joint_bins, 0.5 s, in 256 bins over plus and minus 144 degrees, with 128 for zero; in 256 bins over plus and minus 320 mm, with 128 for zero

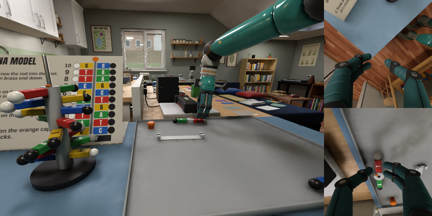R joints 97 61 -95 47 -64 71 29, 629 -401 50, 6 11 -99, -90 44 0, 23, tips 0 -20 144, 12 20 146, -12 20 146. L joints 109 85 -67 97 -72 106 -115, 464 333 292, 0 1 -100, -91 -42 0, 30, tips 0 24 145, 12 -23 147, -12 -23 147. Torso joints 448. Base. Head -24 15. Camera 191 -38 218, 88 -39 -26, -40 -91 0

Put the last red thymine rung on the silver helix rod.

126 127 128 127 128 126 128 51 128 128 128 128 128 128 128 128 128 128 128 128 128 128 128 128 60 128 128 128 128 128 128 128 128 128 128 128 128 128 128 128
